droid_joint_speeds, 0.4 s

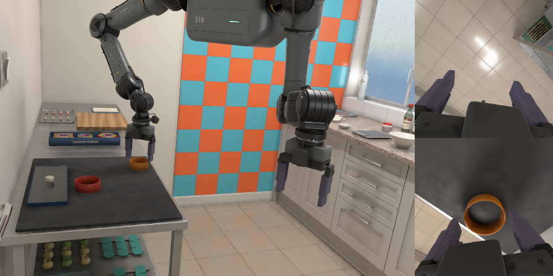R joints 19 69 -96 120 -20 -48 89, 110 -296 57, 0 0 -100, 33 -95 0, 83. L joints -16 -5 29 122 14 -107 -43, 274 421 190, 0 0 -100, 0 -100 0, 94. Torso joints 669. Base. Camera 1080 726 524, -78 -57 -26, -61 79 9

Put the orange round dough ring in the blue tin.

[-0.02, -0.05, -0.01, -0.08, 0.05, 0.03, -0.04, 0.12, 0.00, 0.00, 0.00, 0.00, 0.00, 0.00, 0.00, 0.00, 0.000, 0.000, 0.000, 0.000]
